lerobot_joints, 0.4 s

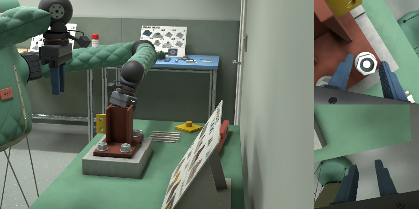R joints 125 71 -99 103 -73 111 26, 658 -520 335, 0 0 -100, 14 -99 0, 28. L joints 98 28 -93 108 -67 74 -49, 648 -89 107, -22 -30 -93, -80 60 0, 43. Torso joints 553. Camera 1267 -1612 602, -28 93 -24, 96 29 2
{"right_j1.pos": 125.2, "right_j2.pos": 71.3, "right_j3.pos": -98.7, "right_j4.pos": 102.8, "right_j5.pos": -73.3, "right_j6.pos": 111.1, "right_j7.pos": 25.5, "right_grip.pos": 25, "left_j1.pos": 98.4, "left_j2.pos": 28.0, "left_j3.pos": -92.8, "left_j4.pos": 108.2, "left_j5.pos": -66.8, "left_j6.pos": 73.5, "left_j7.pos": -49.1, "left_grip.pos": 39, "t1.pos": 552.9}

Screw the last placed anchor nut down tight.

{"right_j1.pos": 125.2, "right_j2.pos": 71.3, "right_j3.pos": -98.7, "right_j4.pos": 102.8, "right_j5.pos": -73.4, "right_j6.pos": 111.1, "right_j7.pos": 25.5, "right_grip.pos": 25, "left_j1.pos": 100.3, "left_j2.pos": 29.8, "left_j3.pos": -95.0, "left_j4.pos": 111.9, "left_j5.pos": -71.6, "left_j6.pos": 66.7, "left_j7.pos": -29.3, "left_grip.pos": 39, "t1.pos": 553.2}
